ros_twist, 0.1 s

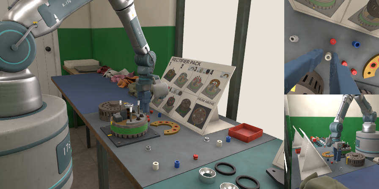R 454 394 29, 0 0 -100, 39 -92 0, 23. Camera 328 -631 399, 10 96 -27, 99 -11 0

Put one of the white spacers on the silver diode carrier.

twist: {linear: {x: -0.006, y: 0.002, z: -0.036}, angular: {x: 0.00, y: 0.00, z: 0.00}}
gripper: {position: 0.023}
